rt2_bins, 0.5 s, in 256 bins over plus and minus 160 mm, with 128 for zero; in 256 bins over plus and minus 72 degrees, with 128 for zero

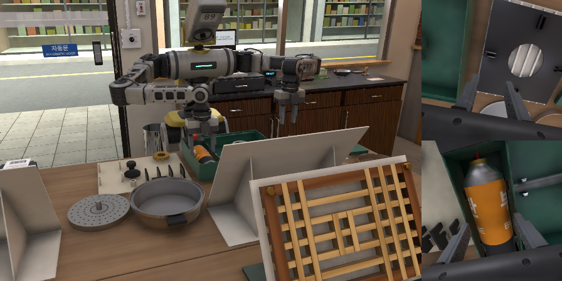R 446 -113 78, 0 0 -100, 0 100 0, 70. L 423 247 145, 0 0 -100, 1 100 0, 40. Base. Camera 1559 -443 564, -89 29 -36, 31 95 -1

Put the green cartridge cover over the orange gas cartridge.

0 129 128 155 128 128 128 92 129 161 128 128 128 127 177 128 128 128
